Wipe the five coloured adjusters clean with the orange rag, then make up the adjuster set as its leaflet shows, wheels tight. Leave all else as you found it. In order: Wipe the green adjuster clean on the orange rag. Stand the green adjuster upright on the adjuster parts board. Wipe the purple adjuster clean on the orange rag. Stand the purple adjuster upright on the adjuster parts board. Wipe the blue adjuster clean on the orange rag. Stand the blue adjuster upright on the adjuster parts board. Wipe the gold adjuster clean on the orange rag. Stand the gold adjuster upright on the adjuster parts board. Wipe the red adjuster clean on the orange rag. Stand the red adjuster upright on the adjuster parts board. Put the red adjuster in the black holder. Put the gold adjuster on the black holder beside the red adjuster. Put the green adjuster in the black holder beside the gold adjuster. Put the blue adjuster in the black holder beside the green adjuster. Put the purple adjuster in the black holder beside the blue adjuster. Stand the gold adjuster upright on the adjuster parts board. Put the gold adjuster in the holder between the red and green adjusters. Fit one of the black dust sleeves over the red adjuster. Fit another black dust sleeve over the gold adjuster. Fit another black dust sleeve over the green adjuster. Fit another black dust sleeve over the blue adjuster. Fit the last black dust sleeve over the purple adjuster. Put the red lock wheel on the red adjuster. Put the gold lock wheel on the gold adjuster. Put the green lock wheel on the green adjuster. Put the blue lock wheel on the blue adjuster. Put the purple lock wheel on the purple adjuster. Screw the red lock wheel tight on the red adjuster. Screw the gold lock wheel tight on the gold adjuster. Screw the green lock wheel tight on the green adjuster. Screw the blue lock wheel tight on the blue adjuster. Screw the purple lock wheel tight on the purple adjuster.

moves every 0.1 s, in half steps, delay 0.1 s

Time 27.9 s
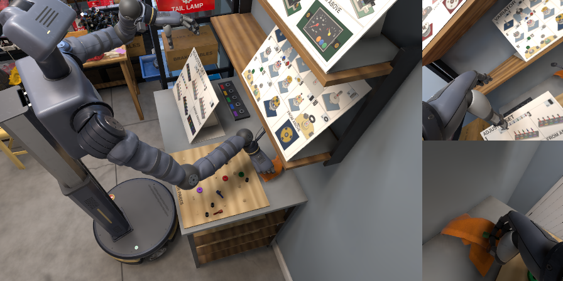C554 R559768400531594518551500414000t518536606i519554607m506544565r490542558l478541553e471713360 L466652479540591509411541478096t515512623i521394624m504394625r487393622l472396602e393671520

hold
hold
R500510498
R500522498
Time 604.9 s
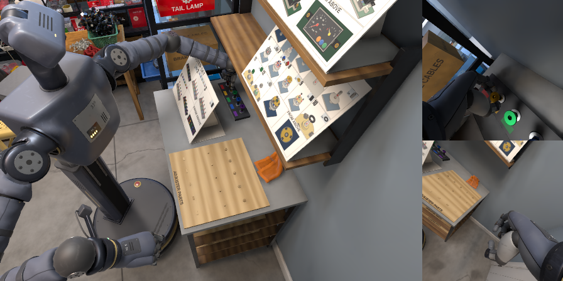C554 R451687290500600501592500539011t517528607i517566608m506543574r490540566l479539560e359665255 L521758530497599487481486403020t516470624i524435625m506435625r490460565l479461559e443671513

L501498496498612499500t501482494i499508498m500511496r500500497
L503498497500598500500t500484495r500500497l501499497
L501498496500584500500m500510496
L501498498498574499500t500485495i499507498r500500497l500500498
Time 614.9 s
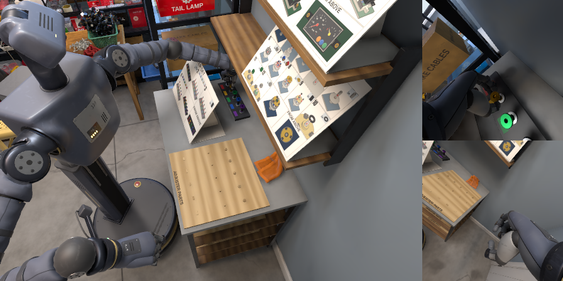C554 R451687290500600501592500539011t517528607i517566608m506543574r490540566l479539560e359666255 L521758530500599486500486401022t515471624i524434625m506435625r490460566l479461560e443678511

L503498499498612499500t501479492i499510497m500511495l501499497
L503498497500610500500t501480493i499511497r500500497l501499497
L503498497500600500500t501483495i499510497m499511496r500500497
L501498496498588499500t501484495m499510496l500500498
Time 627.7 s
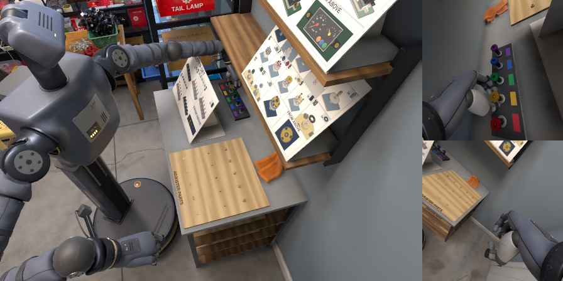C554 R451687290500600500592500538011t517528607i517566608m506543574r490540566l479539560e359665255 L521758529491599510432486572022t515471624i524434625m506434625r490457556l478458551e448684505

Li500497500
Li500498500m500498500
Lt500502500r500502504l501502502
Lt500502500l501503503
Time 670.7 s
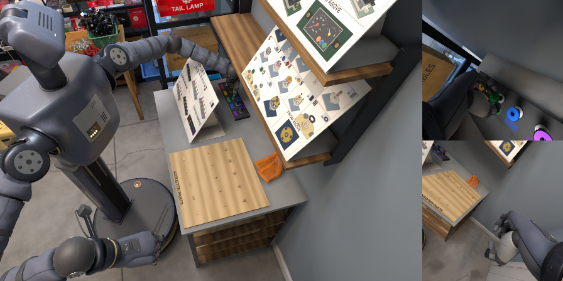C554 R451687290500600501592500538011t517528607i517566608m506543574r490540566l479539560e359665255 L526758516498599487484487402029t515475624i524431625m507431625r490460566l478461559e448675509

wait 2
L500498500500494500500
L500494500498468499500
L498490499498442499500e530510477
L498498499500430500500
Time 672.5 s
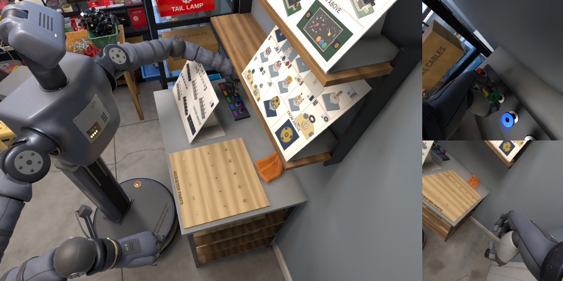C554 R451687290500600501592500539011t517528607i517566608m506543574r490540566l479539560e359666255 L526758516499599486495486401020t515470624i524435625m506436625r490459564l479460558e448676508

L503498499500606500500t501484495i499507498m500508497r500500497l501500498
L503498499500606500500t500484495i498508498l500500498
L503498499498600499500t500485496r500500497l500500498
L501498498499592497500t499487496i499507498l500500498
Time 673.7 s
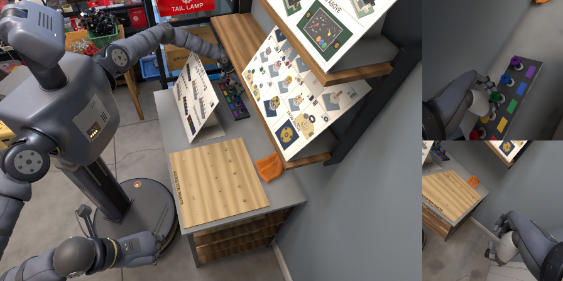C554 R451687290500600500592500538011t517528607i517566608m506543574r490540566l479539560e359665255 L526758516487599505406486530019t515470624i524435625m506435625r490458556l478458551e441671514

L496500499500588500500t500489497i499505499m500506498
L498500499500590500500t500487497i499506499m500507498
L499500497500584500500t500488497
L499500497500554500500t500490497
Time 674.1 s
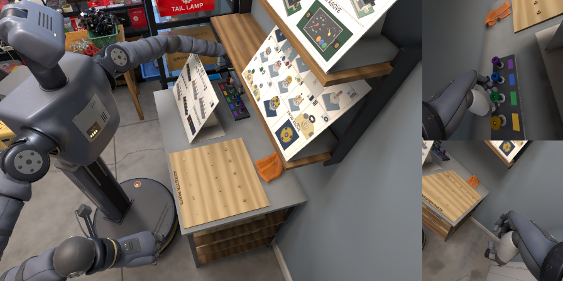C554 R451687290500600500592500538011t517528607i517566608m506543574r490540566l479539560e359665255 L526758516492599511442486580019t515469624i524435625m506435625r489457556l478458551e452679504

Lt500491497i499504498m500505498
L497500501t499493498i500503499m500504498
Lt499494499i500502499m500503499
Lt499493498i500503499m500505498
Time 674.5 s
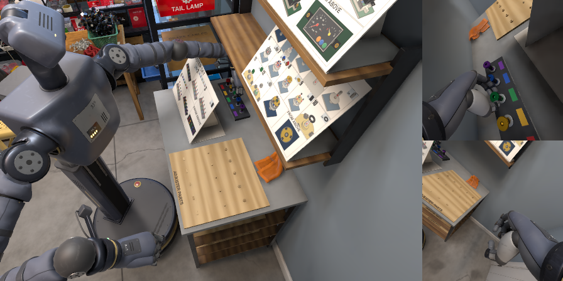C554 R451687290500600500592500539011t517528607i517566608m506543574r490540566l479539560e359665255 L525758516494599512455486588020t514470624i524435625m506435625r489457556l478458551e454680502

Lt500491498i499504499m500506498
Lt500493498i499503499m500504498
L500500500500494500500t500498500i500501500m500501500
L500500500500484500500t500501500i500499500m500499500
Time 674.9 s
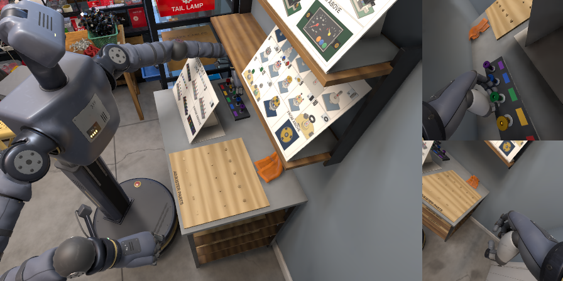C554 R451687290500600501592500538011t517528607i517566608m506543574r490540566l479539560e359665255 L525758516494599513455486588020t514470624i524435625m506435625r489457556l478458551e454680502

L501496503500454500500t500502500i500497500m500497500
L501492503500424500500t500503500i500496500m500496500
L499488502500412500500t500503500
L500488500499416497500r500501501l500501501
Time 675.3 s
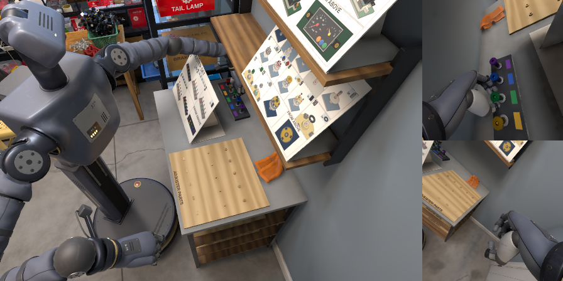C554 R451687290500600501592500539011t517528607i517566608m506543574r490540566l479539560e359665255 L525757516489599510424485563026t514473624i524432625m506432625r489457556l478458551e443674512

L502490501499422497500t501502500r501503503l500500503
L502496501498428499500r500502506l500501504
L502498501500434500500
L500500500500436500500r500500503l501502504
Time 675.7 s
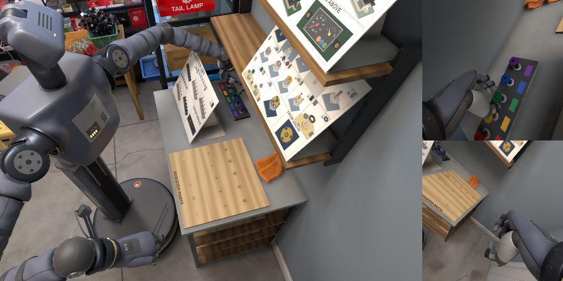C554 R451687290500600501592500538011t517528607i517566608m506543574r490540566l479539560e359665255 L526755516486599502402486514029t515475624i524431625m506431625r490460560l478459555e438667517

L500500500500436500500r500500502
L499500502500432500500r500500502l501501503
L501498503500426500500r500500502
L501500503500422500500r500500502l500500502
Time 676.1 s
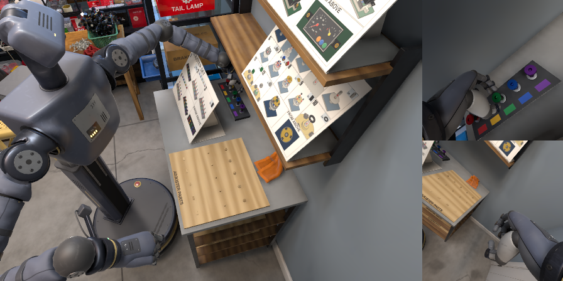C554 R451687290500600500592500538011t517528607i517566608m506543574r490540566l479539560e359665255 L526755516486599495407486467029t515475624i524431625m506431625r490460564l479461558e439666517

L501500503500408500500r500500502
L499500502500392500500
L497502501501384498500e540538468
L497506501500380500500
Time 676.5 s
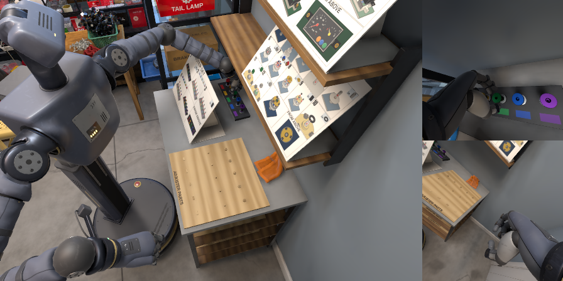C554 R451687290500600500592500538011t517528607i517566608m506543574r490540566l479539560e359665255 L526755516493599487451486414029t515475624i524431625m506431625r490460566l478461560e444672512

L497510501500380500500
L496514499499384502500
L495512496501420503500
L495506496501466503500
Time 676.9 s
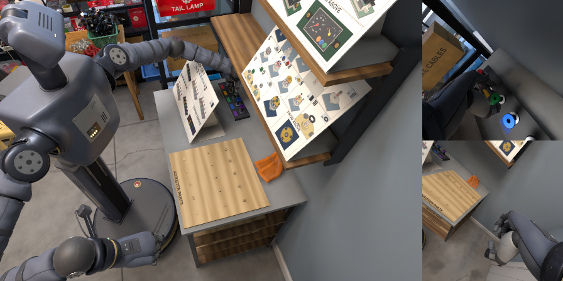C554 R451687290500600500592500538011t517528607i517566608m506543574r490540566l479539560e359665255 L526757517505599487530486406029t515475624i524431625m506431625r490460566l478461560e454681501

L498502499499492502500
L498500499
hold
Lt500498500i500501500m500503500
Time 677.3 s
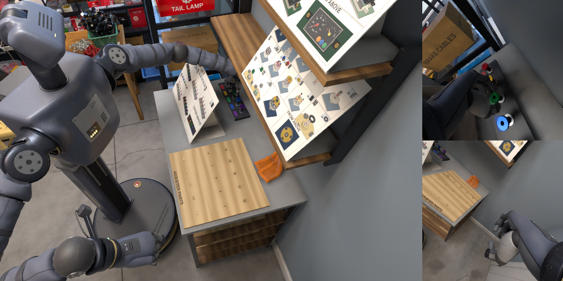C554 R451687290500600500592500539011t517528607i517566608m506543574r490540566l479539560e359665255 L525758516505599487537486408029t515475624i524431625m506431625r490460566l478461560e455682500

L500500500500504500500t500495500i500504500m500505500
L500500500500510500500m500505500
L501500503500546500500i500504500e479480528
L504500501500588500500t501493498i499502499m500504498l501500499
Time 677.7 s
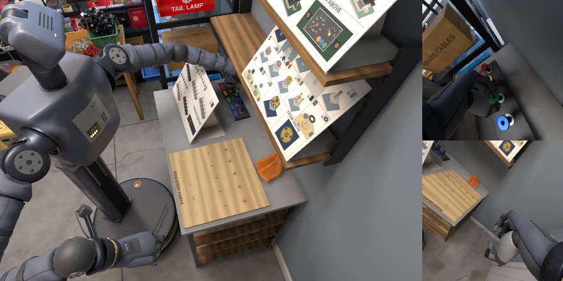C554 R451687290500600501592500538011t517528607i517566608m506543574r490540566l479539560e359666255 L526758516504599487531486406023t515472624i524435625m506434626r490460566l478461560e453680503

L502500501500612500500t502484495i499505498m500508496r500500497l501500497
L503500499500618500500t502480493i498507497m500510495
L501500498498620499500t501482494i499507498m500509496r500500497
L501500496498618499500t500481494i499508498m499511496r500500497l501499497
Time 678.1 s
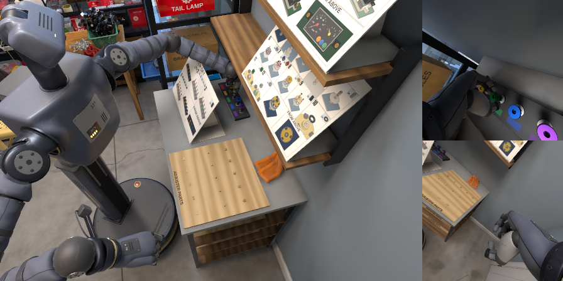C554 R451687290500600501592500539011t517528607i517566608m506543574r490540566l479539560e359666255 L526758516493599488453486413019t516469623i523436624m507435625r490460563l479461557e443672513

L501498496498604499500i499509498m499512496
L501498496499588497500r500500497
L503500499499578497500t500483495i499508498m500511496r500499497l500500498
L500500500500570500500t500485495i499506498m500509496l500500498
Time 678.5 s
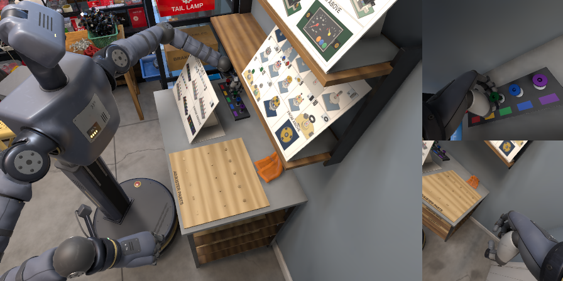C554 R451687290500600501592500539011t517528607i517566608m506543574r490540566l479539560e359666255 L526758516487599495407486466019t516470624i524436625m506435625r490460560l479460554e439667516

L501498498500566500500t499487496i499505499m500508497r500499497l500500498
L501500498498564499500t499488496i499504499l500499498
L501500498498562499500t499489497m500507497r500499498
L501500498500566500500
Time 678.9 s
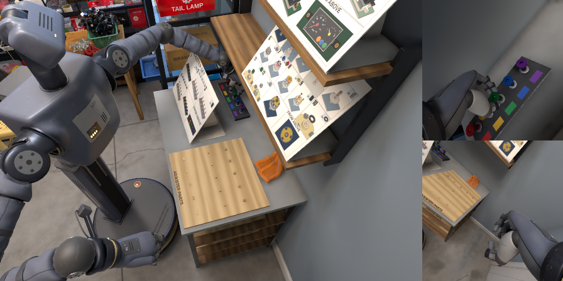C554 R451687290500600501592500538011t517528607i517566608m506543574r490540566l479539560e359666255 L526758516486599502402486513019t515470624i523436625m506435625r490459557l479459552e439670516

L499500497501576498500t499489497i500504499r500498499l500499499e516542480
L498500499500582500500m500507498
L497500501500586500500
L498500499502588501500
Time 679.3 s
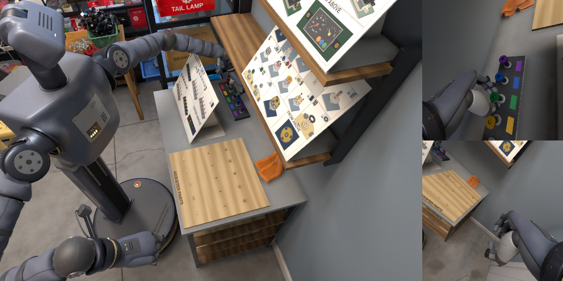C554 R451687290500600500592500538011t517528607i517566608m506543574r490540566l479539560e359665255 L526758516489599509423486563020t515470624i524436625m506435625r490457556l478458551e445679509

L499500497502572501500
L499500497500540500500t500490497i499503499
hold
hold
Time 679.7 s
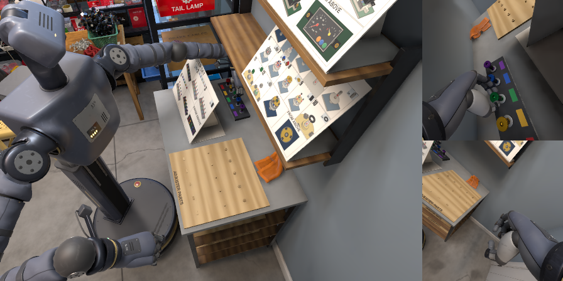C554 R451687290500600500592500538011t517528607i517566608m506543574r490540566l479539560e359665255 L526758516494599512455487588020t515470624i524436625m507435626r490457556l478458551e454682501

hold
Lt500489497m499508497
Lt500491498m499507498
L500500500502494501500t500496499i500501500m500502499
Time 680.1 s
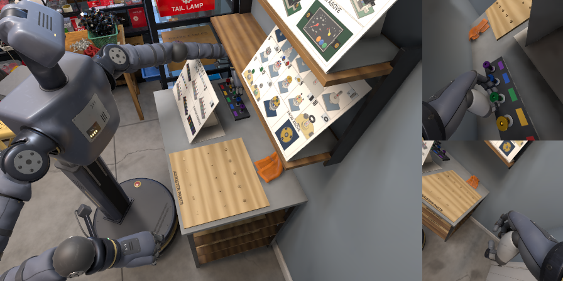C554 R451687290500600500592500539011t517528607i517566608m506543574r490540566l479539560e359665255 L526758516494599512455486588020t515470624i523436624m506435626r490457556l478458551e455682501

L499498502502486501500t500501500i500499500m501499500
L500496504500458500500t500502500i500498500m501498500
L501492503500426500500t500503500i500497500m500497500
L500488500501414498500
